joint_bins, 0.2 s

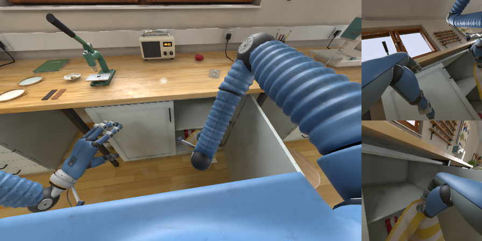R joints 100 4 29 129 41 103 22, 552 -220 566, 57 -2 -82, 52 -77 38, 0, tips 30 63 197, 31 89 199, 11 72 101, -18 69 90. L joints 101 52 1 123 -85 89 -26, 504 283 644, 71 -50 -50, -41 28 -87, 154, tips 27 17 196, 37 -167 198, 7 -168 200, -22 -169 194. Torso joints 29. Head -8 46. Camera 97 -9 1193, 68 -10 -72, -14 -99 0

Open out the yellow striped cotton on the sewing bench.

128 128 128 128 128 128 128 0 128 128 128 128 128 128 128 128 128 128 128 128 128 128 128 128 128 128 128 255 128 128 128 128 128 128 128 128 128 128 128 128 128 128 128
